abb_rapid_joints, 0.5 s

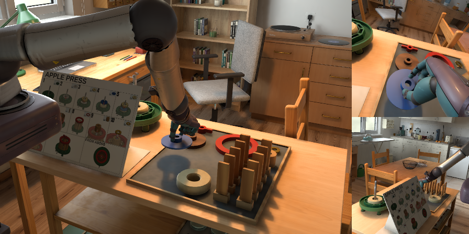R joints 70 77 44 96 22 -3 -65, 544 -206 92, 11 34 -93, 97 -25 2, 15, tips 15 26 124, 15 69 126, 7 44 65, -10 41 57, -22 41 52. Torso joints 841. Base. Camera -425 -663 651, 82 39 -41, 43 -90 1
MoveAbsJ [70.5,77.3,43.6,96.0,22.1,-3.2,-65.3], vmax, fine, tool0;
g_MoveTo 15.2;
Set_thumb [15.0,26.0,124.1];
Set_index [15.2,68.9,125.5];
Set_middle [6.5,43.6,64.5];
Set_ring [-9.8,40.9,57.2];
Set_little [-21.7,41.2,51.9];
Set_torso [840.7];
Set_base [0.0,0.0,0.0];

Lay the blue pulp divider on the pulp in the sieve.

MoveAbsJ [66.6,73.4,43.0,96.6,23.9,-1.5,-63.5], vmax, fine, tool0;
g_MoveTo 0.7;
Set_thumb [17.3,44.7,118.4];
Set_index [17.7,50.0,120.4];
Set_middle [6.6,44.3,63.2];
Set_ring [-10.7,42.4,55.8];
Set_little [-21.6,41.8,50.5];
Set_base [-0.1,-0.1,0.0];
